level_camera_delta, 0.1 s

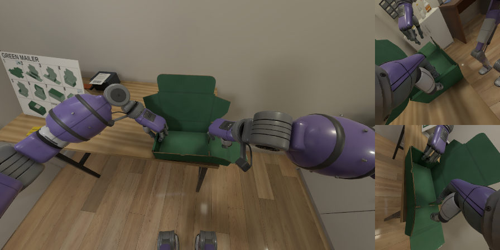R 115 404 237, 17 97 15, -72 2 70, 19, tips 15 23 125, 15 70 126, 6 44 74, -10 40 66. L -122 447 280, 0 100 0, -98 0 19, 3, tips 16 -35 124, 21 -54 125, 4 -52 125, -12 -51 121. Base. Head 0 52. Camera 1306, 0 79 62, 100 0 0

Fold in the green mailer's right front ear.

R524497497490508505499t500500500i500500500m500500500r500500500 L503500496500495500497t502460478i499524487m502515491r501503498 B500500500 E500500
